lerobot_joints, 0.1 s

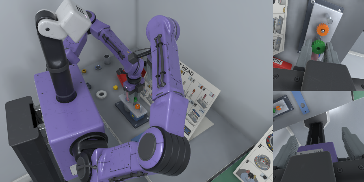R joints 152 37 75 103 9 -129 112, 341 -110 444, 0 0 -100, 0 -100 0, 94. L joints 116 53 63 132 -56 -90 29, 366 154 123, 0 0 -100, -95 -31 0, 28. Torso joints 823. Base. Camera 24 -637 1014, 29 65 -70, 91 -41 0
{"right_j1.pos": 152.1, "right_j2.pos": 36.6, "right_j3.pos": 75.2, "right_j4.pos": 103.1, "right_j5.pos": 9.0, "right_j6.pos": -128.6, "right_j7.pos": 111.9, "right_grip.pos": 100, "left_j1.pos": 116.0, "left_j2.pos": 52.6, "left_j3.pos": 62.8, "left_j4.pos": 132.1, "left_j5.pos": -55.7, "left_j6.pos": -89.6, "left_j7.pos": 29.2, "left_grip.pos": 30, "t1.pos": 823.4, "forward.pos": 0.0, "left.pos": 0.0, "turn_left.pos": 0.0}

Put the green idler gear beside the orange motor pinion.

{"right_j1.pos": 152.1, "right_j2.pos": 36.6, "right_j3.pos": 75.2, "right_j4.pos": 103.1, "right_j5.pos": 9.0, "right_j6.pos": -128.6, "right_j7.pos": 111.9, "right_grip.pos": 100, "left_j1.pos": 115.4, "left_j2.pos": 52.5, "left_j3.pos": 62.4, "left_j4.pos": 132.0, "left_j5.pos": -56.8, "left_j6.pos": -89.0, "left_j7.pos": 29.1, "left_grip.pos": 0, "t1.pos": 823.4, "forward.pos": 0.0, "left.pos": -0.1, "turn_left.pos": 0.0}
